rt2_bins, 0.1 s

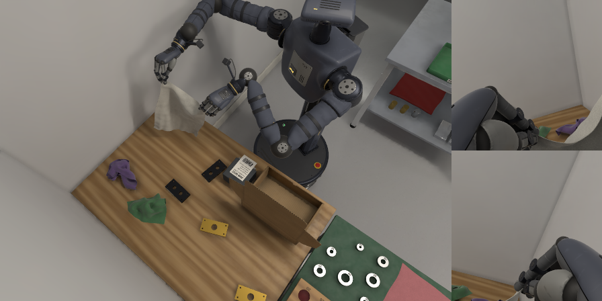R 646 -226 411, 49 38 -79, 83 6 55, 0, tips 11 53 122, 21 50 125, 1 51 126, -12 47 122, -27 49 110. L 562 -67 341, 59 -28 -76, -80 -35 -49, 0, tips 17 -48 124, 22 -55 127, 5 -43 123, -13 -47 122, -27 -49 109. Base. Camera 817 621 1386, -20 -40 -89, -85 52 -5

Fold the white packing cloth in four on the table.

0 126 125 125 122 128 135 255 128 128 128 128 128 128 128 128 128 128 128 128 128 128 128 126 127 130 136 130 125 255 128 128 128 128 128 128 128 128 128 128 128 128 128 128 128 128 128 128
